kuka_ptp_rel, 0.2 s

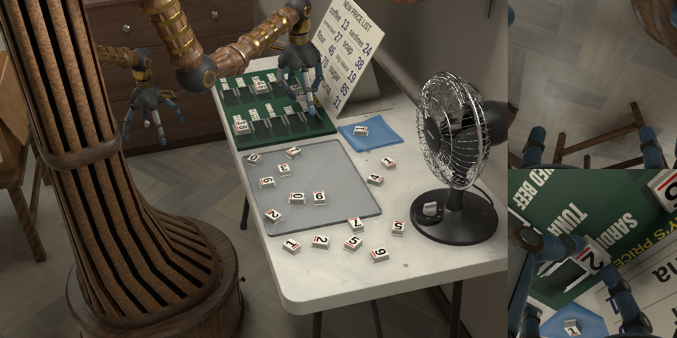R joints -23 11 2 89 0 -101 35, 584 -43 807, -1 -1 -100, 97 -23 -1, 29, tips 0 -25 177, 116 0 176, 0 24 177, -129 0 171. L joints -1 -30 23 89 13 -62 65, 198 419 567, 0 0 -100, 0 -100 0, 195, tips 0 110 179, 110 0 179, 0 -110 179, -110 0 179. Torso joints 508. Base. Camera -242 -1572 1774, 31 75 -58, 90 -44 -8

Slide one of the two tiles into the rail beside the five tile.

R: PTP_REL {A1 -1.88, A2 3.84, A3 -1.09, A4 -5.88, A5 0.05, A6 2.29, A7 3.38}
R: GRIP(14.3)
